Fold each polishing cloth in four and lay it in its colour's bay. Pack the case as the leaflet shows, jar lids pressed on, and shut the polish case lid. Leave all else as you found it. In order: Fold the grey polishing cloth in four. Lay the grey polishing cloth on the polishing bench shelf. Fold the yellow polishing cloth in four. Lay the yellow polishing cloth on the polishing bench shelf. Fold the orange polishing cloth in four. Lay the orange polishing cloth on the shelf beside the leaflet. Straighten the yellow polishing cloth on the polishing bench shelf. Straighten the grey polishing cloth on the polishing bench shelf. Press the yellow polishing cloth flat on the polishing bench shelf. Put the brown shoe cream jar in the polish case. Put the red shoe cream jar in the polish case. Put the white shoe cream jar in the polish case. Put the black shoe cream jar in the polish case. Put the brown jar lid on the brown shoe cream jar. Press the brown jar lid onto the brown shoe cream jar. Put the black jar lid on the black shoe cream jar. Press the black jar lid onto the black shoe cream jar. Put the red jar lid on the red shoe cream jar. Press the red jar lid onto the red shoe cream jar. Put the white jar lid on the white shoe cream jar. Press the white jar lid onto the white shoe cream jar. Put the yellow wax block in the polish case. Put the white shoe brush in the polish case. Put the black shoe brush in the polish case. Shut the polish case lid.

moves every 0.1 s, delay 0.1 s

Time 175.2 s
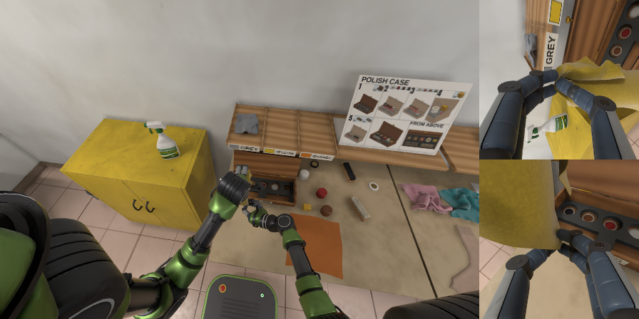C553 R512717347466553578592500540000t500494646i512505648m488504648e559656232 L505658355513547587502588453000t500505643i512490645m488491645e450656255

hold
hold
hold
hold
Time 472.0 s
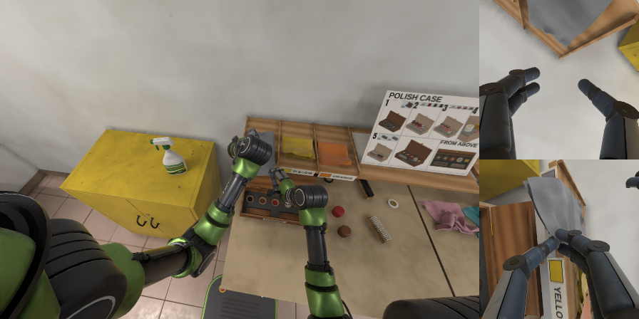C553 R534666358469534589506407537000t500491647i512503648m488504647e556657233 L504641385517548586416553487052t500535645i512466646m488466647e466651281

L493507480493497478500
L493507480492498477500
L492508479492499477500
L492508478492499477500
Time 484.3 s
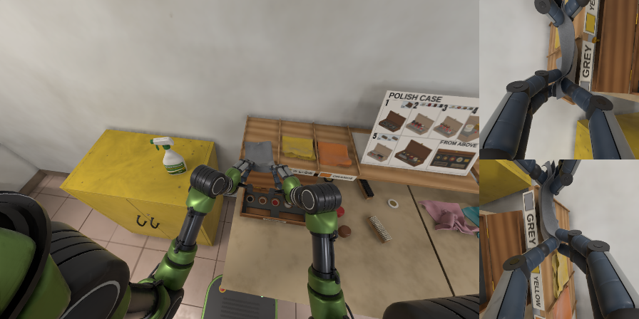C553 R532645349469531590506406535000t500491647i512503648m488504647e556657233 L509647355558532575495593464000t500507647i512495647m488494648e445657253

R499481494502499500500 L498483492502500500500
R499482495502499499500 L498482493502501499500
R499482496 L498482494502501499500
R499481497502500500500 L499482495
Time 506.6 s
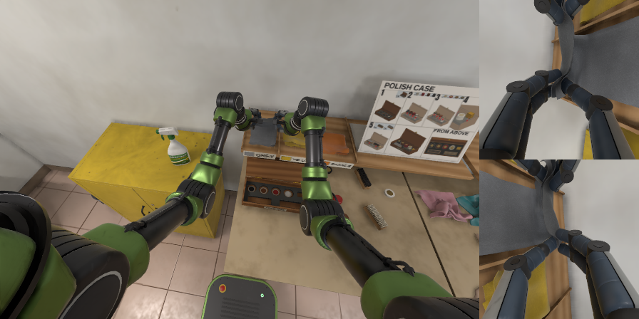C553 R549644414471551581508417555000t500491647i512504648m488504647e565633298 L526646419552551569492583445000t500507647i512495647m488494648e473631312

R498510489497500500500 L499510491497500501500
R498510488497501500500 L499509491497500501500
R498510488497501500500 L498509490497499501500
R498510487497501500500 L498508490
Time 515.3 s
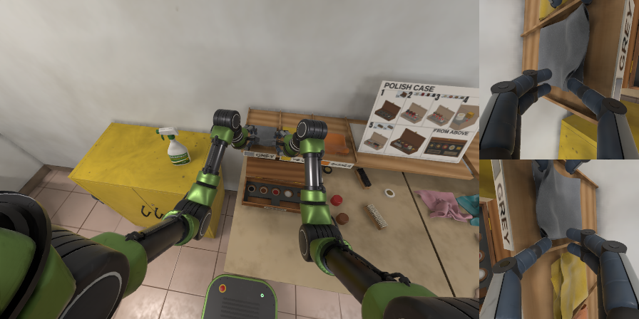C553 R549658395473560575509424564020t500481646i512518647m488518647e564643284 L521658401548560564491576436020t500519645i512482646m488482646e470641300

R502498491 L495498492
R504497488501500500500 L494497489
R505496483502500500500 L491496486501500499500
R507495479 L488495482502500499500
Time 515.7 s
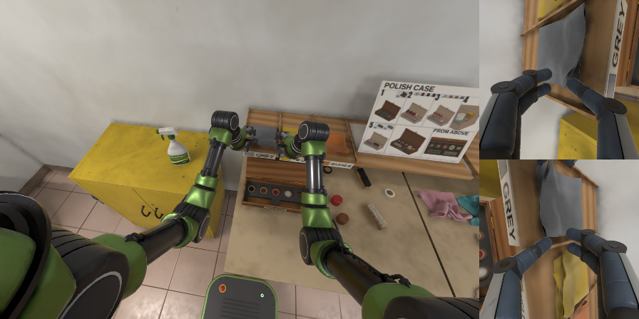C553 R550657392472560575509424564020t500481646i512518647m488518647e565644282 L519657399549560564491576436020t500519645i512482646m488482646e469642298

R507494477503500500500 L486494481503500499500
R507494477503499500500 L486494480503500499500
R507494478503499500500 L486493480503501499500
R507493479503499500500 L485494480503501499500
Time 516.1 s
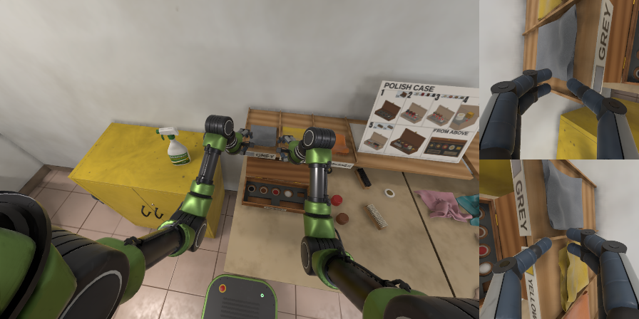C553 R552655385472557577509422562020t500481646i512518647m488518647e565647276 L515656393549557565492578438020t500519645i512482646m488482646e467646293

R509493479503499500500 L485493481503501500500
R510493478504499500500 L484492482504500500500
R511492478504499500500 L484492483504500499500
R511492477504499500500 L483492483504500499500
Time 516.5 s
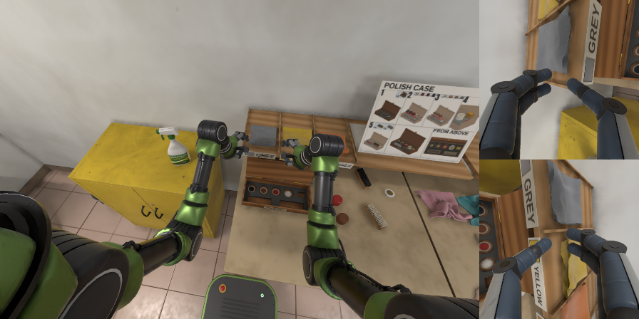C553 R555653379471554579508420559020t500481646i512518647m488518647e566650270 L510654387550555567491580441020t500519645i512482646m488482646e464649287

R511492478504499500500 L483493482504500499500
R510493479504500500500 L483493483504501499500
R508495482 L486494486
R506496486502500500500 L489495489502500500500
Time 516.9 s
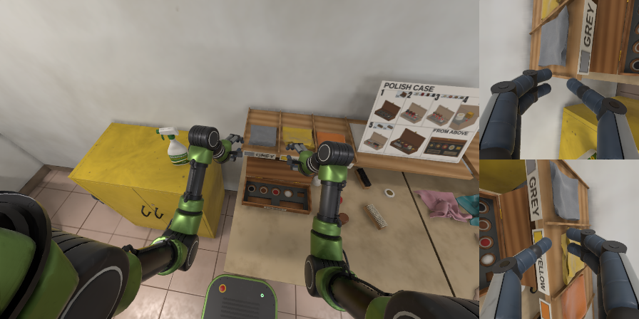C553 R559651372471551581508417555020t500481646i512518647m488518647e567652264 L505651382551551569492583445020t500519645i512482646m488482646e461651281

R504497491 L494497493
L497498496501500500500
hold
hold
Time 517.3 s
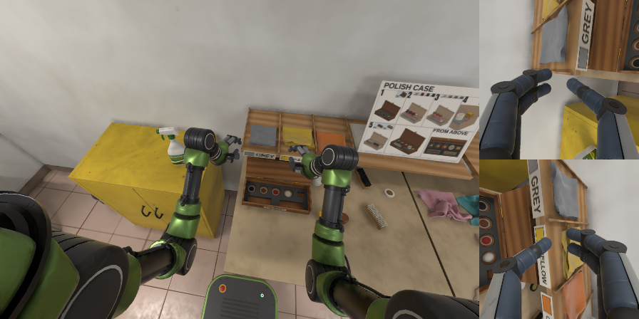C553 R560650370471550582508416554020t500481646i512518647m488518647e567653261 L503650381551550570492584446020t500519645i512482646m488482646e460652279

hold
B500497500
B501486500
B503472500
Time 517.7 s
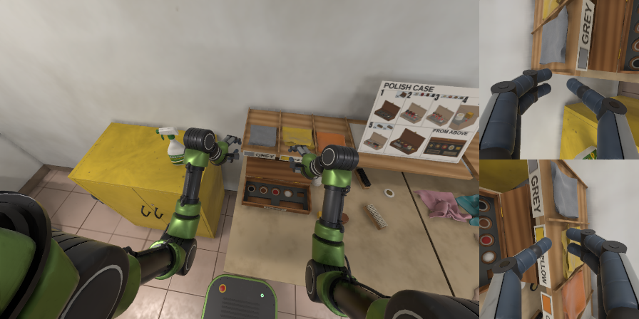C553 R560650370471550581508416554020t500481646i512518647m488518647e568653261 L503650380551550570492584446020t500519645i512482646m488482646e461652278

B504460500
B504451499
B505447499
B505448499
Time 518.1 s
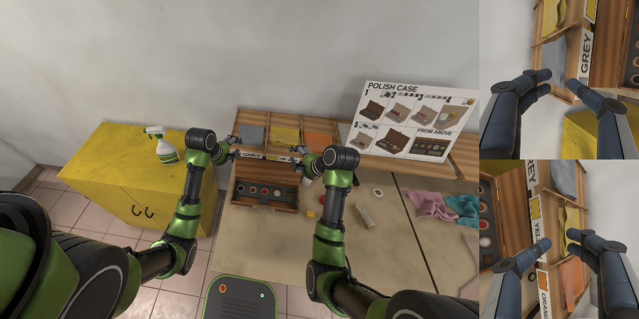C554 R554651367471550582508416554020t500481646i512518647m488518647e562654258 L497651378552550570492584446020t500519645i512482646m488482646e455653276

B504453500
L493500499 B503462500
R493498499 B502475500
B501490500
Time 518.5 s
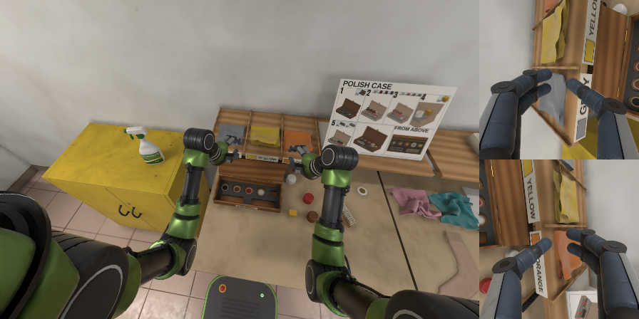C554 R554652368471550582509416554020t500481646i512518647m488518647e558655259 L497652379551550570491584446020t500519645i512482646m488482646e451654277

hold
hold
hold
hold
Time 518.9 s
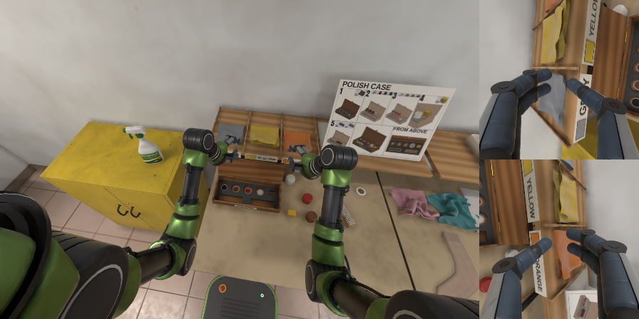C554 R554652368471550582508416554020t500481646i512518647m488518647e561655259 L497653379552550570492584446020t500519645i512482646m488482646e454654277

hold
hold
hold
hold
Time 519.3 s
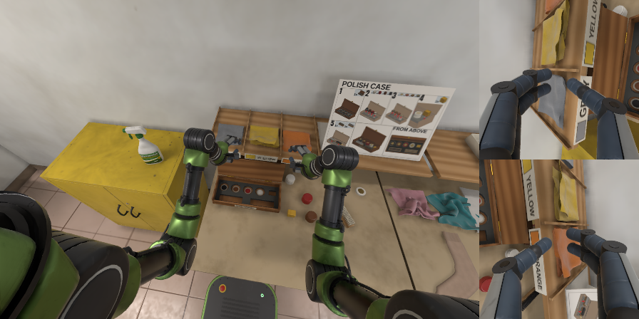C554 R555652368471550582509416554020t500481646i512518647m488518647e561655259 L498652379552550569491584446020t500519645i512482646m488482646e453654277

hold
hold
hold
hold
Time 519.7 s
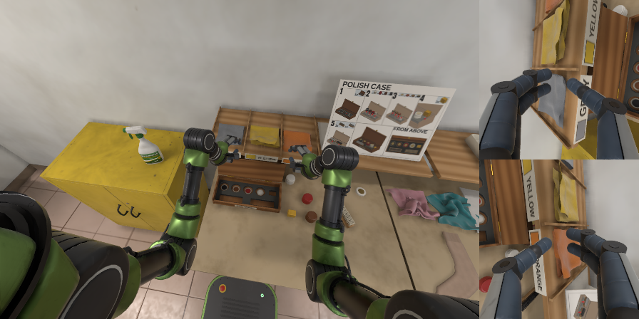C554 R555652368471550582508416554020t500481646i512518647m488518647e561655259 L498652379552550569492584446020t500519645i512482646m488482646e454654277

R500499501498502504500t500504500i500497500m500496500 L502499500497498497500t500497500i500502500m500503500
R499499504496505507500t500505500i500495500m500495500 L504499502494495494500t500496500i500504500m500505500
R498498507493508512500t500505500m500495500 L506500504490492491500t500496500
R497498510491510515500t500505500i500495500m500495500 L507500505487490488500t500496500i500504500m500505500
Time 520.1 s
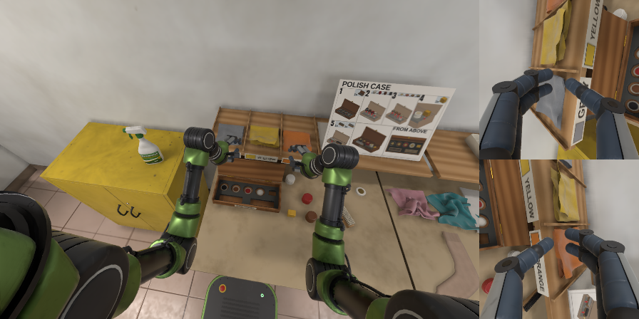C554 R555652369472551581514418556013t500485646i512515647m488515647e561655260 L498652379551551569496582443015t500516645i512484646m488485647e454654278

R496498511490511517500t500502499i500499499m500498499 L509499505486489486500t500496500i500504500m500505500
R496498512490511518500t500509497i500493498m500493498 L509499505485488486500t500496500i500504500
R496497512490511518500t500503499i500498499m500498499 L510499505485488485500t500497499i500502499m500502499
R496497512490512519500t500508497i500494498m500494498 L510499505485488485500t500491496i500507497m500507497
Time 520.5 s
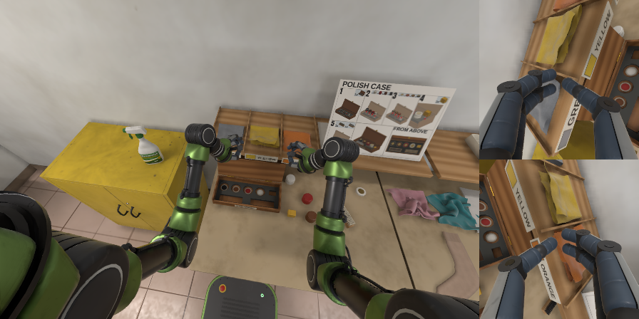C554 R554652372471554579536429561002t500491644i512511646m488510646e563653265 L501653381550554567516571431006t500512645i512488646m488490647e455653281

R495497511490512519500t500497502i500500501m500501501 L510499505485489485500t500498499i500501499m500502499
R495497511490512519500t500502500i500498500m500498500 L510500505484489485500t500494498i500505499m500505499
R495497512490511518500t500495503i500502502m500502502 L510499506484489485500t500492496i500507498m500507497
R496498512489511518500t500497501 L510499507484488485500t500491496m500508497
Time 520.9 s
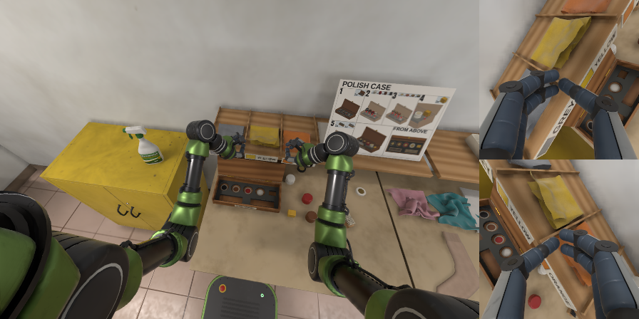C554 R552651376470557577557446562000t500492644i512508646m488508646e564651270 L505653383551557564536554424000t500507643i512492645m488494645e455651285

R496498513489512518500m500502501 L510500506485488485500t500506503i500496502m500495502
R496498513490512519500 L510500506485488485500
R496498513490512519500 L510500505485488485500
R496498512490512519500 L510499505485488485500i500498501
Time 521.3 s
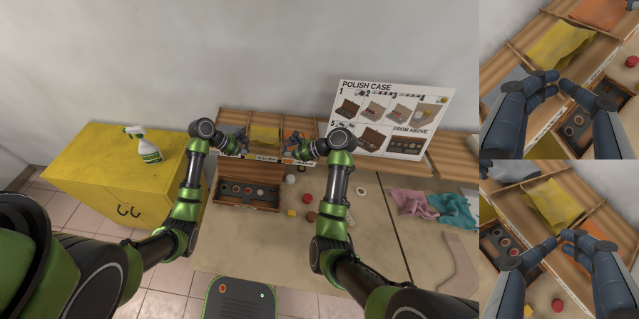C554 R551651381468560574574467559004t500489645i512510647m488510647e565649273 L508653386552560561554533422001t500509645i512491646m488492646e455650287

R496498512490512519500 L510499505485488485500
R496499512490511518500 L510499505485489486500
R496499510492509515500 L508499504487490488500
R497499508494507512500 L506500503490492491500
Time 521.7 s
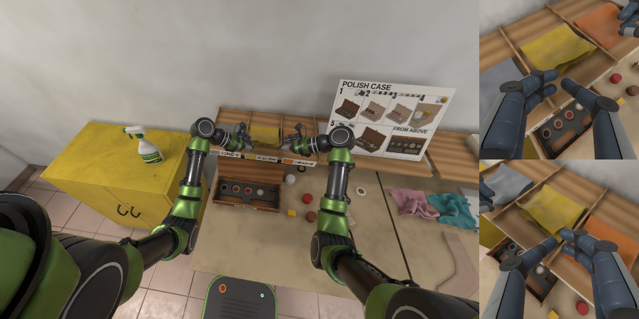C554 R549651385465561571586490551004t500489645i512510647m488510647e566648276 L511653388554561558567510426003t500511645i512490646m488490646e455650289

R496499507496504507500 L505501502494496494500
R495500508497502503500 L505503501
R493500510498500500500 L506505502499501499500
R492501513498499499500 L508506503
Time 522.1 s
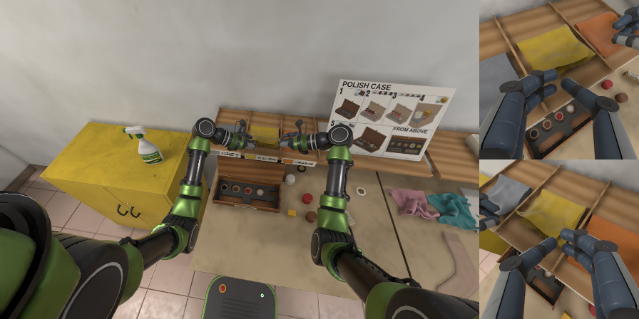C554 R548651388464562569588500547004t500489645i512510647m488510647e567647278 L513654389555562556571500429003t500511645i512490646m488490646e455649290

R491503515498498499500 L509507504499502501500
R491504516498498499500 L509509503499502501500
R491503516498498499500 L509509503499502501500
R492502516498498498500 L509509503500502501500
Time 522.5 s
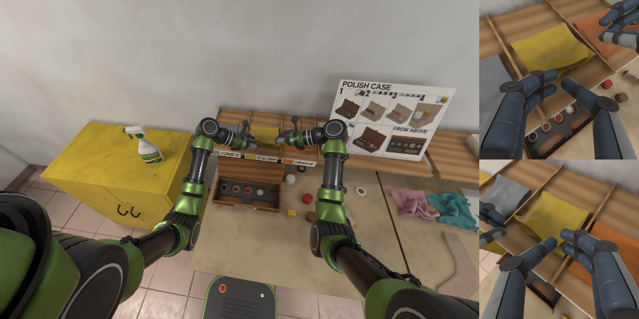C554 R545652393463564567587500549004t500489645i512510647m488510647e567644283 L516656390556563554569500428003t500511645i512490646m488490646e456648291

R491502516498498498500 L509508503500502501500
R491503515498498498500 L508508503500502501500
R491504515498498499500 L508507504499502500500
R492505514498498499500 L508507505499502500500
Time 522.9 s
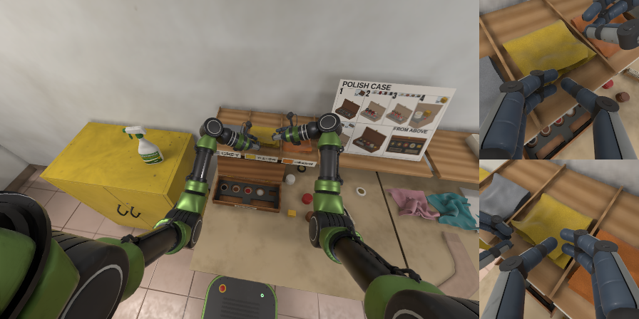C554 R543653399463567565586499551004t500489645i512510647m488510647e566640289 L519659391556564553568500427003t500511645i512490646m488490646e457647293

R492507514 L508507506
R492508514499499499500 L507506507
R492510513 L506505509500501501500
R492510512 L505504509
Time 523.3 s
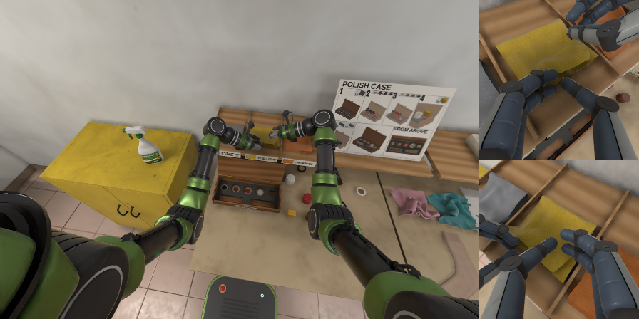C554 R540656404462568563585500552004t500489645i512510647m488510647e565637293 L522662394557564551567500426003t500511645i512490646m488490646e458646295

R493509510 L504503508
R494507507 L503502506500500500500
L501501503
R498501501
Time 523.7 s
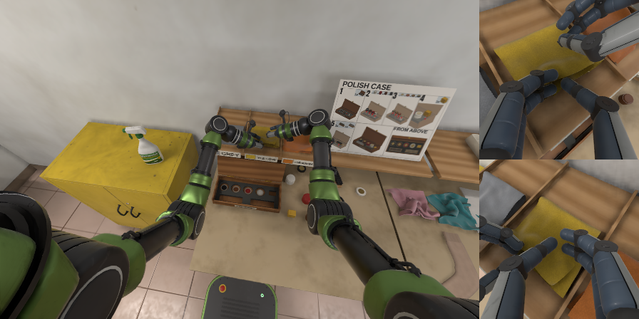C554 R538659407462568563585500552004t500489645i512510647m488510647e564635296 L523663397557564551566500425003t500511645i512490646m488490646e459644298

hold
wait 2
R500501499 L500500499
R500503499 L501501499
R500504499 L501502499
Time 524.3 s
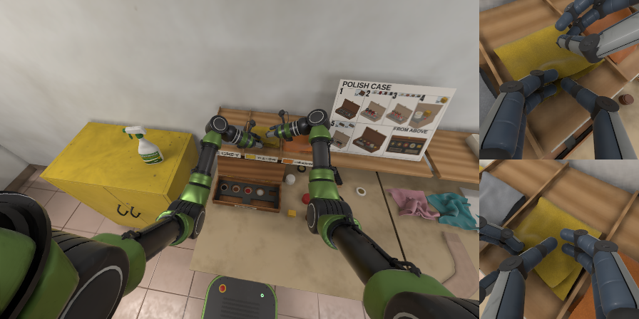C554 R538659408462568563585499552004t500489645i512510647m488510647e564634297 L523663397557564551566500425003t500511645i512490646m488490646e459644299

R499505499 L501503499
R499506498 L501503499
R499506498 L501503499
R499506498 L500503499
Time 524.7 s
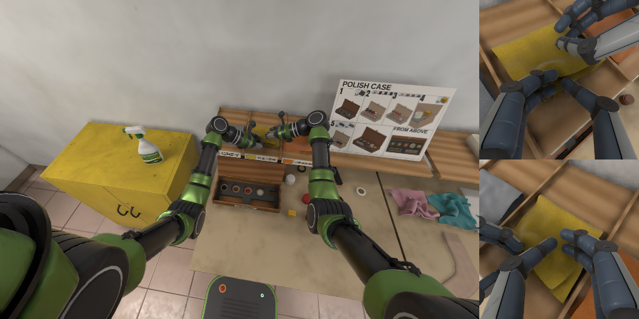C554 R538661408462568563585499552004t500489645i512510647m488510647e564634296 L523664397557564551566500425003t500511645i512490646m488490646e460644299

R499506499 L501503499
R500507499 L501504499
R500507499 L501505499
R500506499 L501506499
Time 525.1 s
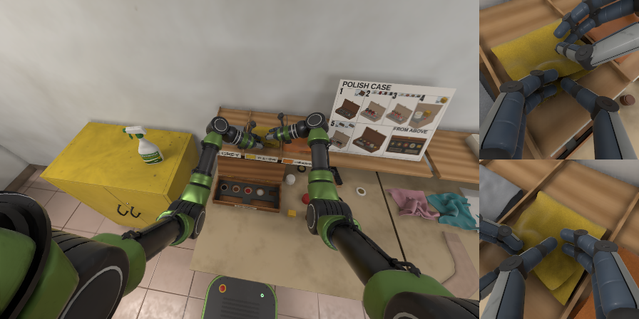C554 R537663408462568563585499552004t500489645i512510647m488510647e564635296 L524665398557564551566500425003t500511645i512490646m488490646e460644299

R501504500 L501507499m500499501
hold
hold
Lm500498502
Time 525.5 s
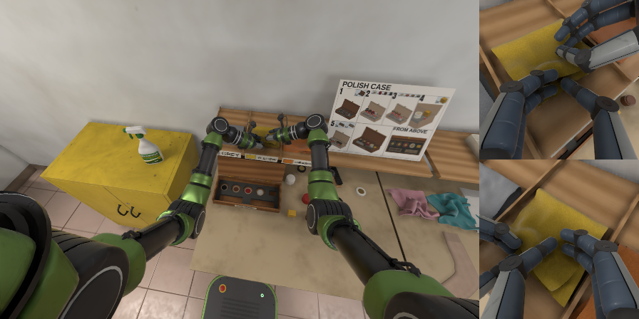C554 R538665408462568563585499552004t500489645i512510647m488510647e564635297 L524665398557564552566501425003t500511645i512490646m488491646e460644299

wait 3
R501501498 Lm500497503
R502501498
R503501497m500502501
R504501497 Lm500496503
R504501497
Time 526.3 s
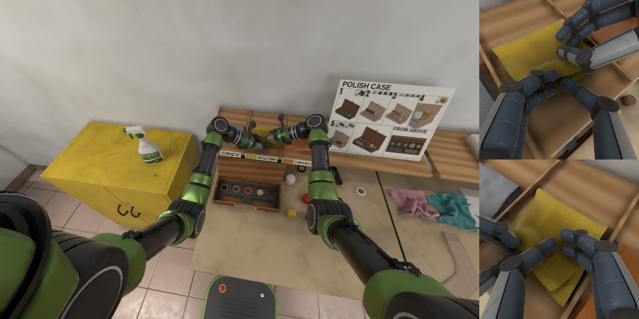C554 R538665408462568563585499552003t500489645i512510647m488509646e565635297 L524665398557564552566501425003t500511645i512490646m488492646e460644300

R504501498 Lm500495503
R505501498
R505501498 L501507499
R505501498 Lm500494503
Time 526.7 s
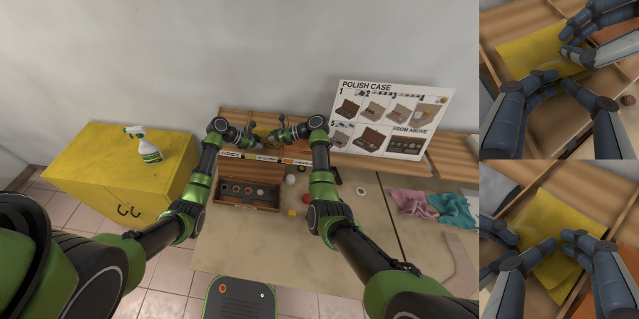C554 R539665408462568563585499552003t500489645i512510647m488509646e565635296 L524665398557564552566501425003t500511645i512490646m488491646e460644300

R505501498
R505501498m500503501
hold
R503501499 Lm500493503
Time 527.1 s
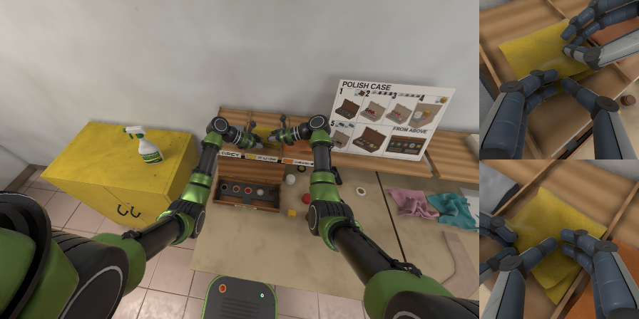C554 R540665407462568563585499552003t500489645i512510647m488509646e566635296 L524665398557564552566501425003t500511645i512490646m488491646e460644300

R503501499
hold
Lm500492503
hold
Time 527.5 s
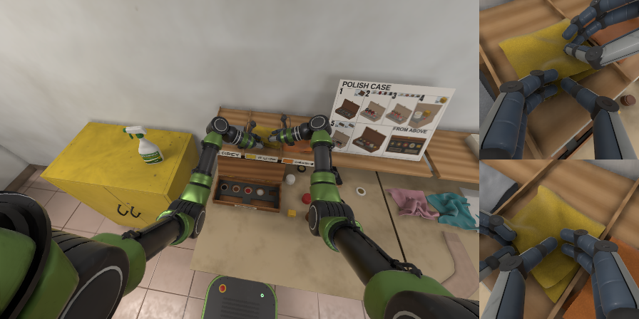C554 R541665407462568563585499552003t500489645i512510647m488509646e566635296 L524665398557564552566501425003t500511645i512490646m488491646e460644300

Rm500503501
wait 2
R500501500m500504501 Lm500492503
R499501501
hold
R499501502 Lm500492504
R498501502 Lm500492504
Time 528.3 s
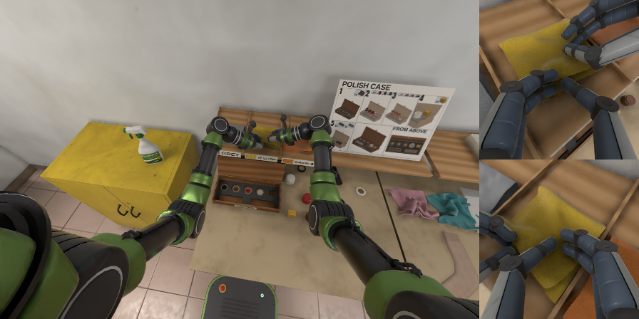C554 R539666407462568563585499552004t500489645i512510647m488510646e564636296 L522666398557564552566501425003t500511645i512490646m488490646e458645299

R498500503
R498500503
R498501503m500502501
Lm500491504
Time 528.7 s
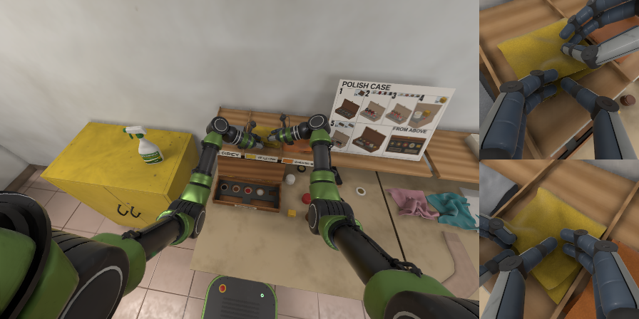C554 R538666408462568563585499552004t500489645i512510647m488511647e563636297 L522666398557564552566501425003t500511645i512490646m488490646e458645300

R499501501
Rm500501501
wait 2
R499499501m500500501 L501506499
R499497501 L501504499
R499495501 L501502499
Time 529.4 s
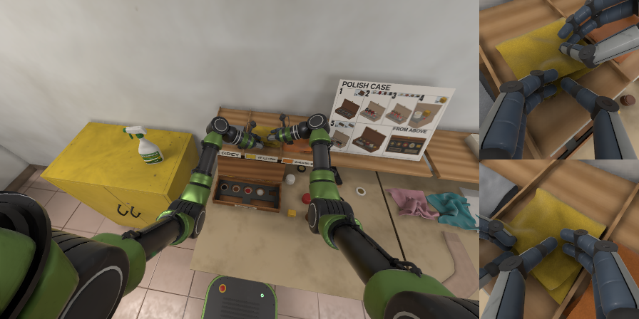C554 R538666408462568563585499552004t500489645i512510647m488511647e563635297 L522666398557564551566501425004t500511645i512490646m488490647e458645300

R500492501 L501500498
R500490500m500499499 L501498498
R500490499 L500497497
R499491498 L499496498
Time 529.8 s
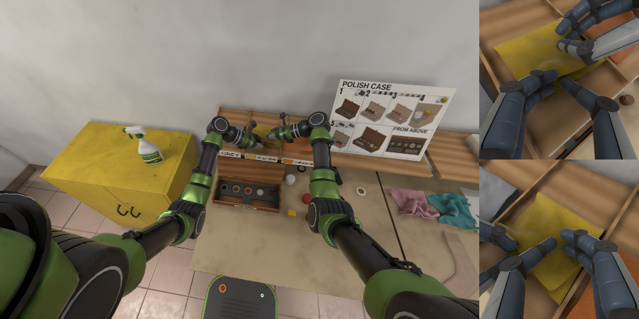C554 R540662408462568563585499552004t500489645i512510647m488511647e565634297 L524664397557564551566500425006t500511645i512490646m488486649e460644299

R499492497 L498496497m500497500
R500491492 L497495493m500500499
R502489487501502501500 L496494488501499499500m500506497
R505486480502503501500 L493493483501497499500m500507497
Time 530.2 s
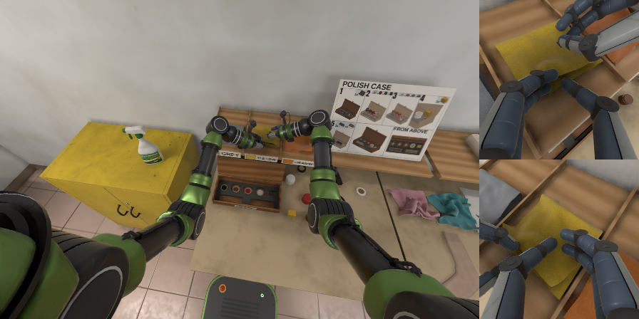C554 R539660407462568563585499552004t500489645i512510647m488510647e565634296 L523663396557564551566500425007t500511645i512490646m488483649e460644298

R508484475502504501500 L490492479501496499500m500506498
R510484471502504502500 L488491479501496499500
R510485469503505502500 L487491479501495499500
R510489468503505502500 L485492481502495498500
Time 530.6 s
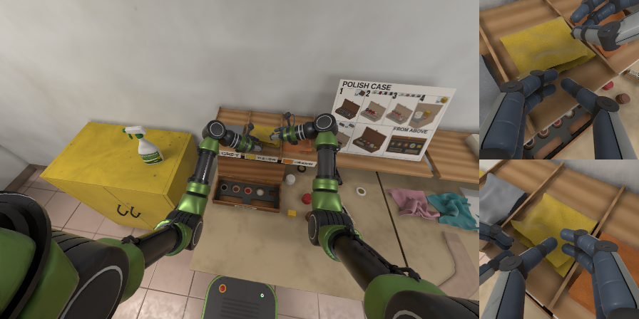C554 R542655400464566566588500548004t500489645i512510647m488510647e565640290 L520661390556563554569500428004t500511645i512490646m488489647e458648292

R511492467503505501500 L483491482502494498500
R511495466503506501500 L482491482502494498500
R512497466503506501500 L481490482501494499500
R512498465503506501500 L480491481501494499500
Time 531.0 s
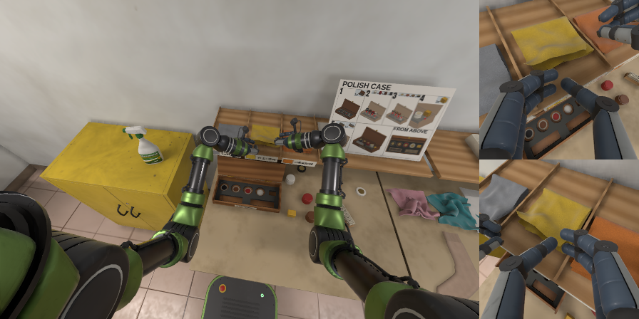C554 R545653391467564570590499543004t500489645i512510647m488510647e565646279 L516658386554561558573500432004t500511645i512490646m488490647e455651284

R512498465503506501500 L480491482502494499500
R512499465503506502500 L481491482502494499500
R512499465503506502500 L481491483502493499500
R511499465503506501500 L481491483501493499500
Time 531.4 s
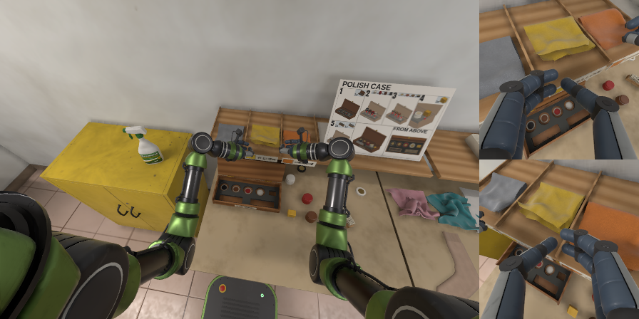C554 R550652379471561574593499536004t500489645i512510647m488510647e565652268 L509655380550559563578500438004t500511645i512490646m488490647e453654277

R510498466503506501500 L482491484502493499500
R508498471502506501500 L485492485501495499500
R506499477502504501500 L488494488501496499500
R504499486 L492496493
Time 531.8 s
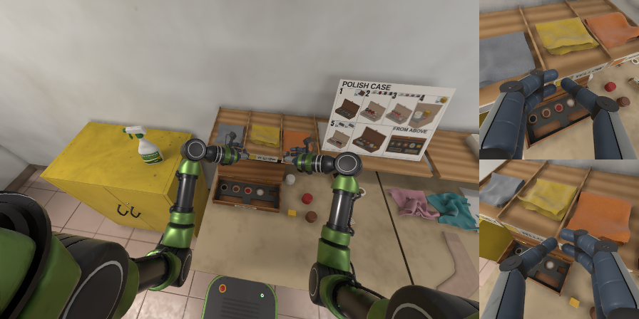C554 R553652369476558578595500530004t500489645i512510647m488510647e563655256 L503652375546558567583500444004t500511645i512490646m488490647e451656270

hold
R501499497500501500500
R500500498
hold
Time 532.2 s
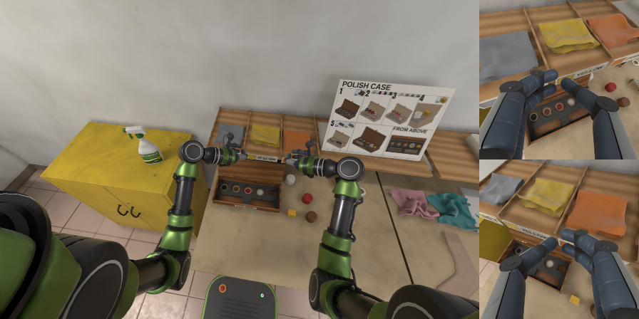C554 R554652367477557579596500528004t500489645i512510647m488510647e563656253 L502652374545558568583500445004t500511645i512490646m488490647e451656268

hold
hold
hold
R501499498t500492500i500508500m500508500 L490498495502499499500
